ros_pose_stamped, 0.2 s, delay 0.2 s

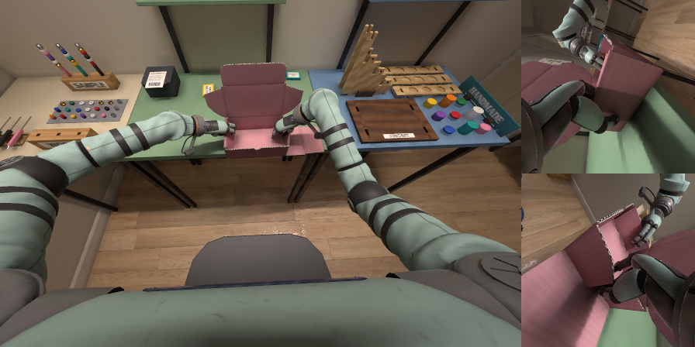R 554 -106 19, 27 -3 -96, -1 100 -3, 12, tips 13 34 103, 17 73 108, 1 43 107. L 557 98 34, 45 -20 -87, -8 96 -27, 13, tips 13 -30 102, 17 -55 104, 3 -56 105. Base. Camera 126 -3 545, 45 -3 -89, -4 -100 1
right_pose: {position: {x: 0.5537, y: -0.1060, z: 0.0190}, orientation: {x: -0.009, y: 0.990, z: -0.016, w: 0.138}}
right_gripper: {position: 0.0119}
right_thumb: {thumb_x: 0.0125, thumb_y: 0.0336, thumb_z: 0.1030}
right_index: {index_x: 0.0171, index_y: 0.0731, index_z: 0.1077}
right_middle: {middle_x: 0.0008, middle_y: 0.0431, middle_z: 0.1066}
left_pose: {position: {x: 0.5570, y: 0.0985, z: 0.0344}, orientation: {x: -0.070, y: 0.964, z: -0.122, w: 0.226}}
left_gripper: {position: 0.0130}
left_thumb: {thumb_x: 0.0125, thumb_y: -0.0301, thumb_z: 0.1024}
left_index: {index_x: 0.0172, index_y: -0.0553, index_z: 0.1037}
left_middle: {middle_x: 0.0030, middle_y: -0.0559, middle_z: 0.1048}
base: {forward: 0.0000, left: 0.0000, turn_left: 0.000}

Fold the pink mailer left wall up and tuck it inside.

right_pose: {position: {x: 0.5549, y: -0.1069, z: 0.0160}, orientation: {x: -0.008, y: 0.990, z: -0.019, w: 0.136}}
right_gripper: {position: 0.0001}
right_thumb: {thumb_x: 0.0135, thumb_y: 0.0437, thumb_z: 0.0989}
right_index: {index_x: 0.0179, index_y: 0.0731, index_z: 0.1078}
right_middle: {middle_x: 0.0037, middle_y: 0.0325, middle_z: 0.1009}
left_pose: {position: {x: 0.5576, y: 0.0988, z: 0.0193}, orientation: {x: -0.074, y: 0.965, z: -0.118, w: 0.224}}
left_gripper: {position: 0.0006}
left_thumb: {thumb_x: 0.0163, thumb_y: -0.0535, thumb_z: 0.0914}
left_index: {index_x: 0.0169, index_y: -0.0422, index_z: 0.0993}
left_middle: {middle_x: 0.0040, middle_y: -0.0403, middle_z: 0.0993}
base: {forward: 0.0001, left: -0.0002, turn_left: 0.000}
